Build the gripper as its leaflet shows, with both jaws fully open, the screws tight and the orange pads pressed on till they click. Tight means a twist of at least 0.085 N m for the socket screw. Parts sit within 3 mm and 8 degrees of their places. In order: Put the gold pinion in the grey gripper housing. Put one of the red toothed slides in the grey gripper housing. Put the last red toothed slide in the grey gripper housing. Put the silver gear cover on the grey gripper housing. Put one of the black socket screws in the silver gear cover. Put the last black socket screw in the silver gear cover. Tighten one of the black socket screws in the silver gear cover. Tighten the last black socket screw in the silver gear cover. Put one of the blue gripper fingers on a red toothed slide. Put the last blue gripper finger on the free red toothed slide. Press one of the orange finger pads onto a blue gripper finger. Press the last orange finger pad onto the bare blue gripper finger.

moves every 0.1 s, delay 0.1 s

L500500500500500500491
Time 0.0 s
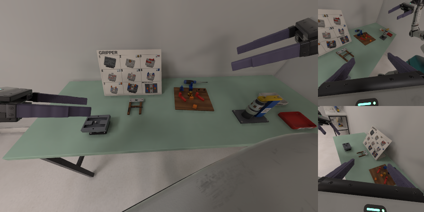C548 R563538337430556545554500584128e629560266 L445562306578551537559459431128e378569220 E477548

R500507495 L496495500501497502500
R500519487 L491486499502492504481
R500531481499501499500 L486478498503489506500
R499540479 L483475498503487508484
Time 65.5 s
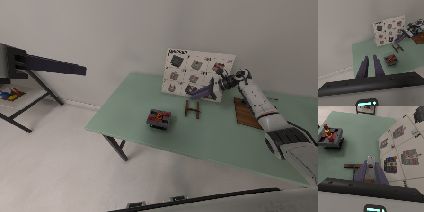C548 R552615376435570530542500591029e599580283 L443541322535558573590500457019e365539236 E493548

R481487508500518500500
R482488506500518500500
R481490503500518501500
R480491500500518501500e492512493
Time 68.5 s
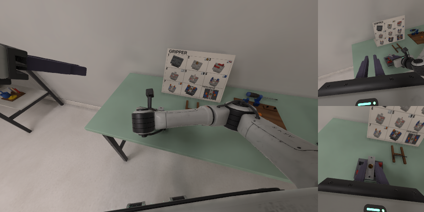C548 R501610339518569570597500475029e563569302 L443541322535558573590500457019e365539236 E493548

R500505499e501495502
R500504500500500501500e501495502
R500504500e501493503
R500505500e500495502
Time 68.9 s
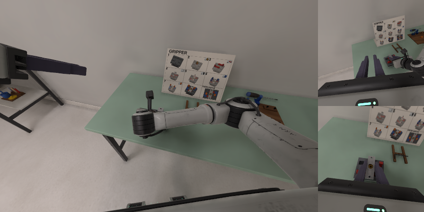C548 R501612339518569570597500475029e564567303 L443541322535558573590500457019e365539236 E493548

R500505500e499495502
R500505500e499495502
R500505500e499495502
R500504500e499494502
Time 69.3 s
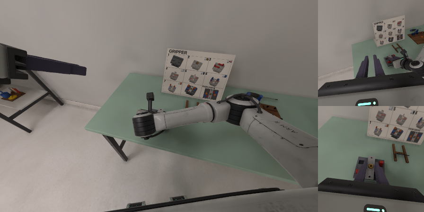C548 R501614339518569570597500475029e564564304 L443541322535558573590500457019e365539236 E493548

R500504500e498494502
R500505500e498495502
R500504500e498497501
Re500497501
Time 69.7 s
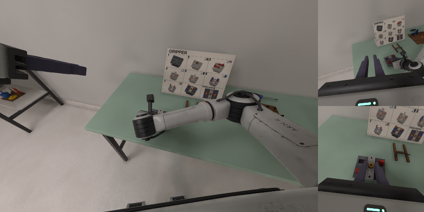C548 R501616339518569570597500475029e563562305 L443541322535558573590500457019e365539236 E493548

hold
R500502500499500500500
hold
hold
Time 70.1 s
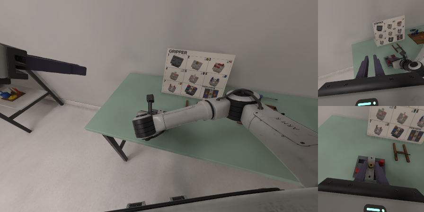C548 R501616339518569570597500475029e563561305 L443541322535558573590500457019e365539236 E493548

hold
R500501500500500500515e500494502
R500500500500500500509e500494502
hold
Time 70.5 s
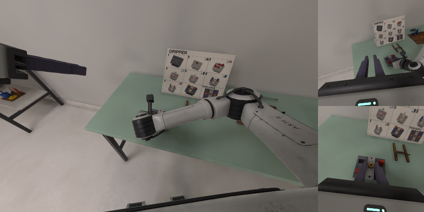C548 R501616339518569570597500475029e562560305 L443541322535558573590500457019e365539236 E493548

hold
R500500500
hold
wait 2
R502486500e501482505
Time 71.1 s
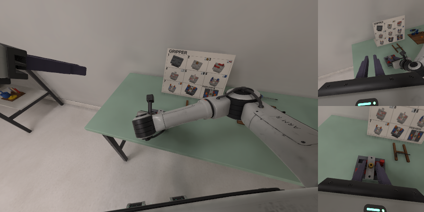C548 R501616339518569570597500475038e562559305 L443541322535558573590500457019e365539236 E493548

R506473501e504464509
R521473503500501500500e516458507
R538480506e532454503
R549488508500502500500e541461498
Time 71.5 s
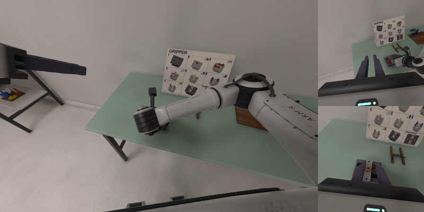C548 R506607339518569570597500475038e566547308 L443541322535558573590500457019e365539236 E493548

R553493508e547479491
R553495508500502499500e551491486
R553496508501502499500e551493482
R553497508501502499500e548493478
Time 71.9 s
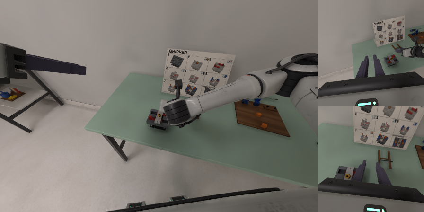C548 R528603343520569570596500473038e586535304 L443540322535558573590500457019e365539236 E493548

R553497509e547494473
R553498508500502500500e548495468
R554498508501502500500
R554498508501502499500
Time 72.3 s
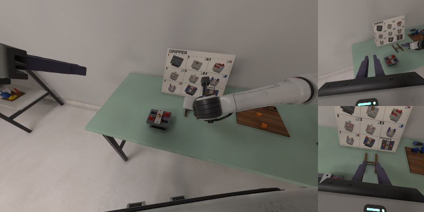C548 R552602346521568570596500470038e608533292 L443541322535558573590500457019e365539236 E493548

R553499508501502499500
R553500509501502499500
R554501508501502499500
R554501508501502500500
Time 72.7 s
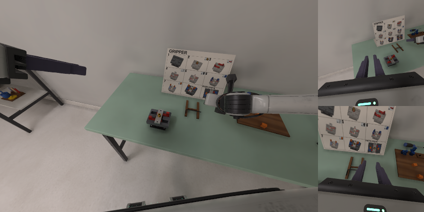C548 R576601350524567571595500468038e625534274 L443540322535558573590500457019e365539236 E493548

R553501508501502500500
R553502508
R553503508501502499500
R553503508
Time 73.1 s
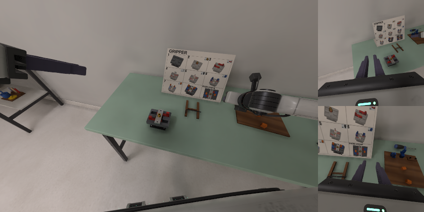C548 R599602354526566570594500466038e634537256 L443541322535558573590500457019e365539236 E493548

R553504508501502500503
R553505508501502500500
R553505508
R553505508501502500495
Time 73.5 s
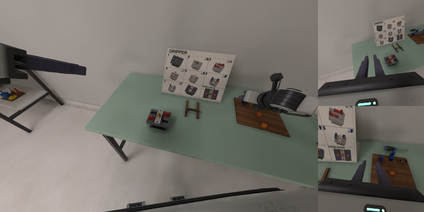C548 R623604357528565570593500463041e637538246 L443540322535558573590500457019e365539236 E493548

R553506508501502500494
R553507508501502499500
R552507508501502499500
R551507508
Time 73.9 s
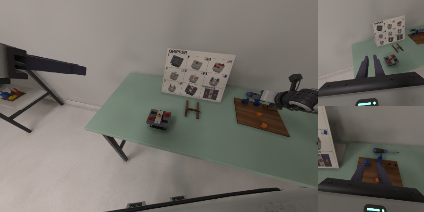C548 R647607361530564571592500461041e637538243 L443540322535558573590500457019e365539236 E493548

R549509507501502500500
R540513506
R529516504501501499500e497500517
R516518503e497500516
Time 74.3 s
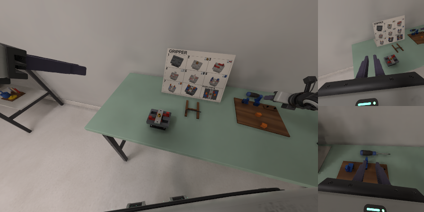C548 R668611364531564571591501459035e636539248 L443540322535558573590500457019e365539236 E493548

R505519501e498502513
R501512500
hold
hold
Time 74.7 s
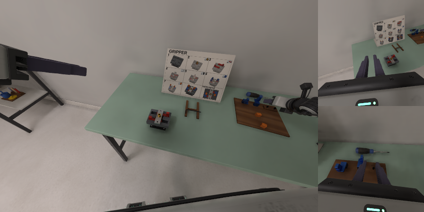C548 R672618364532563571591500458035e635539253 L443541322535558573590500457019e365539236 E493548

hold
hold
R500486500
R500471500
R500459500
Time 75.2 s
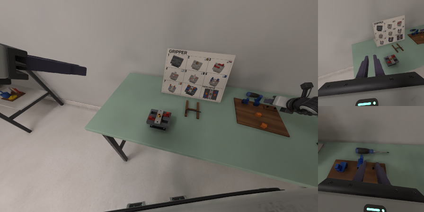C548 R672616364532563571591500458035e635539251 L443541322535558573590500457019e365539236 E493548

R501453500500499500500
R502452501501497500500
R504460501502494499500
R506489501502492499500
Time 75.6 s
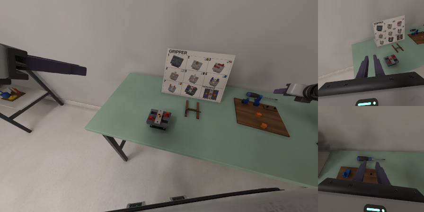C548 R673596364531562572592501460035e637538244 L443541322535558573590500457019e365539236 E493548

R507519501503491499500
R506535502503493499500
R505539501502495499500
R502536500501497499500
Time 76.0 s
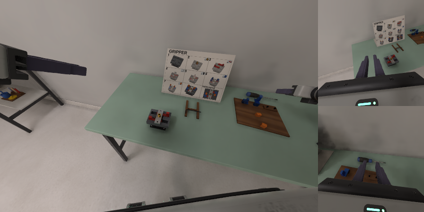C548 R675600365523559577596501471035e637538245 L443541322535558573590500457019e365539236 E493548

R502530499501498499500
R501526500
R502522500
R501516500
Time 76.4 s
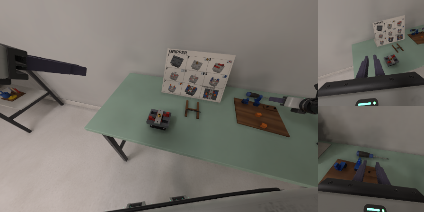C548 R676614365521558579597500475035e636540250 L443541322535558573590500457019e365539236 E493548

hold
hold
hold
hold
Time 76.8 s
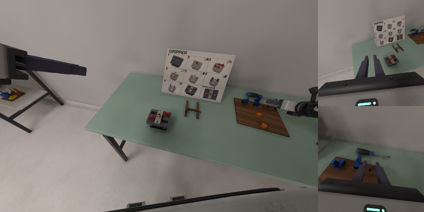C548 R676618365521558579597500475035e635543252 L443541322535558573590500457019e365539236 E493548

hold
R500508500500500500491
R500516501500500500485
R499519501
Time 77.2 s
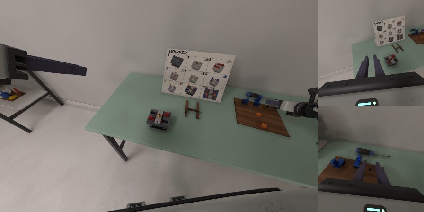C548 R676621365521558579597500475033e635543252 L443541322535558573590500457019e365539236 E493548

R499515500
R500508500
hold
hold
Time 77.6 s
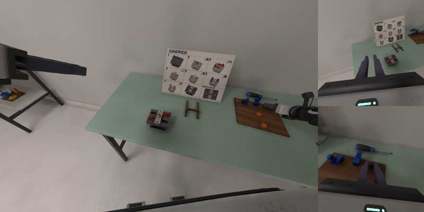C548 R676626365521558579597500475020e634548254 L443541322535558573590500457019e365539236 E493548

R501500499500500500480
hold
hold
hold
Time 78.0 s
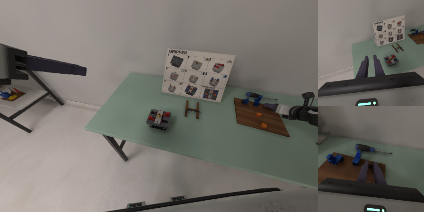C548 R676626365521558579597500475020e634548254 L443541322535558573590500457019e365539236 E493548

hold
hold
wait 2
R499493501
R498486501
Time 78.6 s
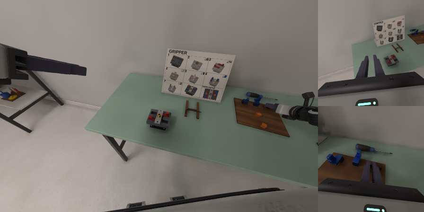C548 R676626365521558579597500475008e634548254 L443541322535558573590500457019e365539236 E493548

R492482500500498500500
R482481499500496500500
R472483499500494500500
R463486499500492500500
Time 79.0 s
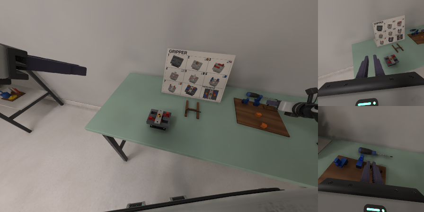C548 R672619365519558580597500478008e635542251 L443541322535558573590500457019e365539236 E493548

R457487499500491500500
R452485499500490500500
R448483499500489500500
R446483498500489500500
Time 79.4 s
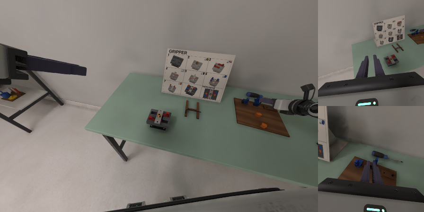C548 R654613365507557582600500491008e637539244 L443541322535558573590500457019e365539236 E493548

R446484497500489500500e502500489
R445486497500488501500e501502491
R445487496500488501500 Le500498499
R445489495500488500500e500500497 Le500496498
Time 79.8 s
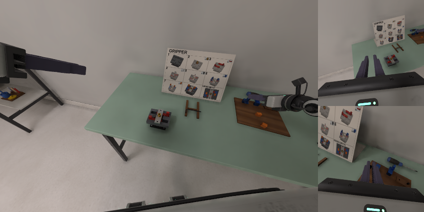C548 R631605364494557582600500508008e638537239 L443540322535558573590500457019e365539237 E493548

R445490494500488500500e500502499
R445492492499488500500
R446492491500488500500
R445495490500488501500
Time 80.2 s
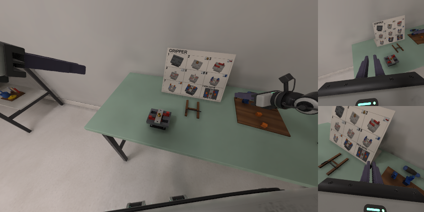C548 R607600361480558579597499525008e638537238 L443540322535558573590500457019e365538236 E493548

R445496490500488501500
R446497489500488500500
R446498488500489500500
R446499487499489500500
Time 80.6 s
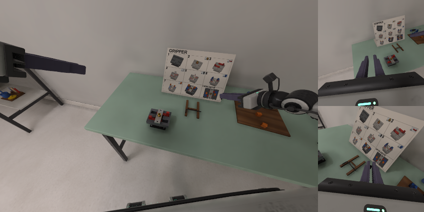C548 R583598357466557574591500542008e637538241 L443540322535558573590500457019e365538236 E493548

R446500486499489500500e497499517
R447501485500489500500e496498520 Le500500501
R448503484500489501500e495497522 Le501502503
R448503484500489501500e494500524
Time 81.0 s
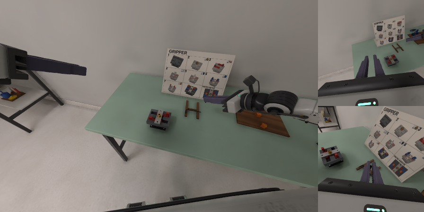C548 R559599350454558567582499557008e636539249 L443541322535558573590500457019e365539236 E493548

R448504483500489500500e491502527
R449506482500489500500e489503528
R449506482500489500500e487504530
R449507481500489500500
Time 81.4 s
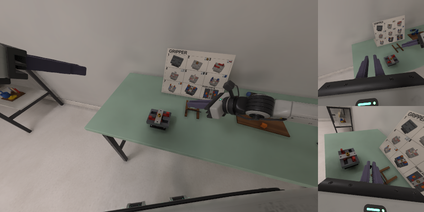C548 R537600343443558559572500570008e632539261 L443541322535558573590500457019e365539237 E493548

R450507481500490500500
R450508480499490500500
R451508481500490500500e477509532
R454507482500490501500
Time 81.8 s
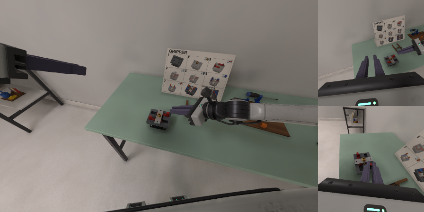C548 R514603335435558549560500580008e625543275 L443540322535558573590500457019e365539237 E493548

R463509485500492500500
R477512491500495500500
R489512496
R497506498
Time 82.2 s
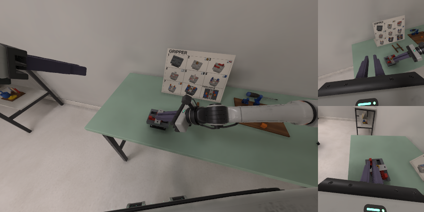C548 R498608329430558541550500586008e616548285 L443541322535558573590500457019e365539237 E493548

hold
hold
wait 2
R500501500
R500503501
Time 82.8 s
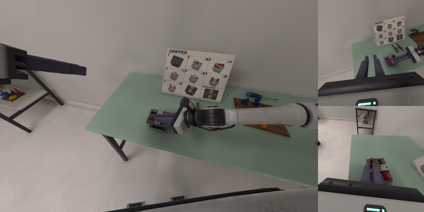C548 R497609328429558541550500587008e615550285 L443541322535558573590500457019e365539237 E493548

R499505501
R499505500e500508498
R500504500e501508497
R501504500
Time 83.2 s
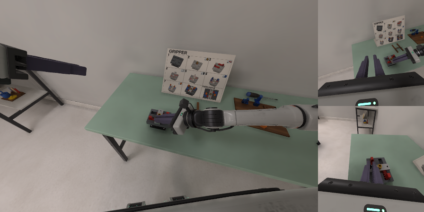C548 R497612328429558541550500587008e615552285 L443541322535558573590500457019e365539236 E493548

R500505500
R500505500
R500504500e500506498
Re501504498
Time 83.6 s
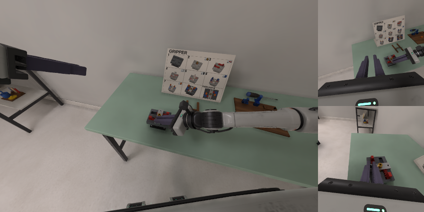C548 R497613328429558541550500587008e615554284 L443541322535558573590500457019e365539237 E493548

hold
hold
R500501500
R500501500500500500514
R500500500500500500510
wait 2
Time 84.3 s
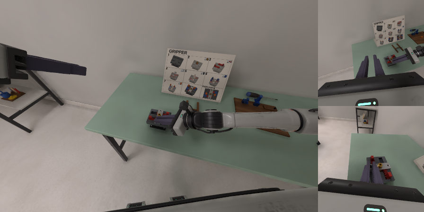C548 R497613328429558541550500587008e615555283 L443541322535558573590500457019e365539237 E493548

hold
hold
R500500500
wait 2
R507488502500502500500
R516478504500504500500
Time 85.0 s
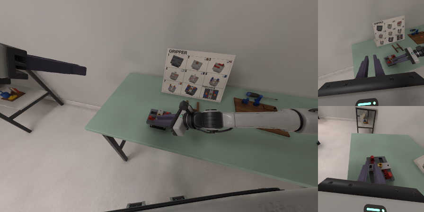C548 R497613328429558541550500587018e615555284 L443541322535558573590500457019e365539237 E493548

R532480507500508500500
R547486510500512500500
R554490512500514500500
R555490512500514500500e524484463
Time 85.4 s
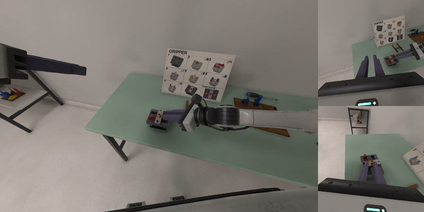C548 R510605331435558549560500580018e624549274 L443541322535558573590500457019e365539236 E493548

R554491512500514500500e521484463
R554491512500514500500e516486464
R555492512500514500500
R555492512500514500500
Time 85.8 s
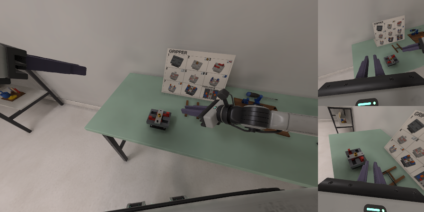C548 R535601336447558562576500565018e633543258 L443541322535558573590500457019e365539236 E493548

R556494511500514499500
R556495511500514499500
R556496511500514500500
R556497512500514500500
